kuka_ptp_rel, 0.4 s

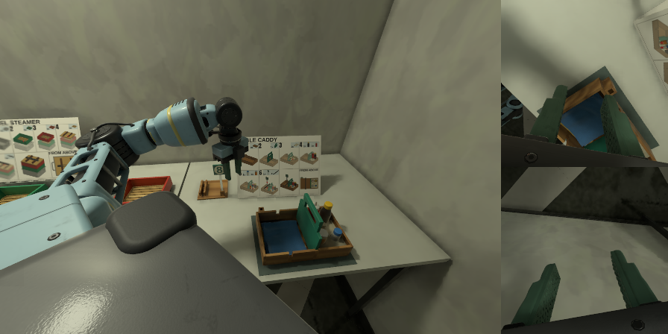R joints 49 108 -38 128 99 -83 51, 271 -474 265, 8 -4 -100, 42 91 -1, 55. L joints 94 72 -75 109 93 -101 -55, 394 398 260, 0 -1 -100, 100 -4 0, 36. Torso joints 517. Base. Head 40 35. Camera 80 57 609, 63 53 -57, 64 -77 0

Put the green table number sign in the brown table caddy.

L: PTP_REL {A1 0.54, A2 1.69, A3 -1.36, A4 -7.57, A5 -1.62, A6 0.57, A7 4.19}
L: GRIP(39.5)
